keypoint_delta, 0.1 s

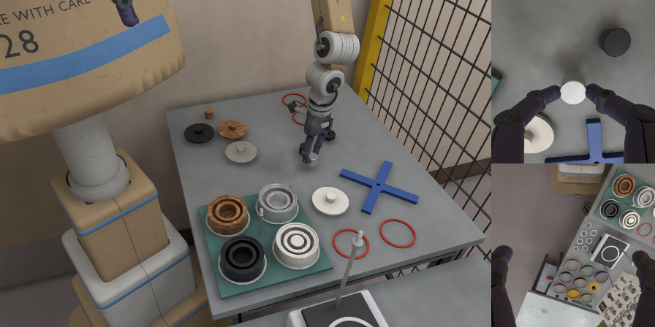R -179 155 342, 0 100 0, 78 0 63, 126, tips 0 -74 146, 0 74 147. L 174 688 756, 0 100 0, 58 0 82, 24, tips 0 21 146, 0 -20 146. Base. Camera 740, -1 69 72, 100 1 0

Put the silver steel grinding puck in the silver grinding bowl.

R500500500500500500500500500 L500476500490499488507499512t500489496i500516494 B500500500
